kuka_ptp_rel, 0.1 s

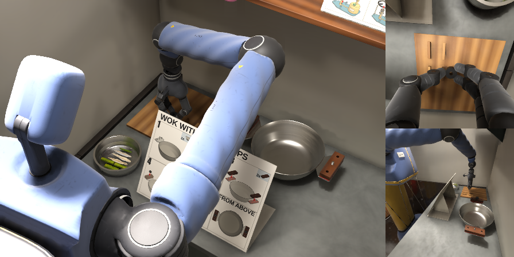R joints 98 5 -115 81 -67 12 84, 810 113 85, 0 0 -100, 13 99 0, 18, tips 0 -20 177, 15 19 178, -15 20 178. Torso joints 711. Base. Camera -450 -597 1549, 61 31 -73, 44 -90 -1

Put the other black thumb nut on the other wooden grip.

PTP_REL {A1 0.59, A2 0.87, A3 -0.24, A4 0.64, A5 0.09, A6 0.32, A7 -0.31}
GRIP(3.1)
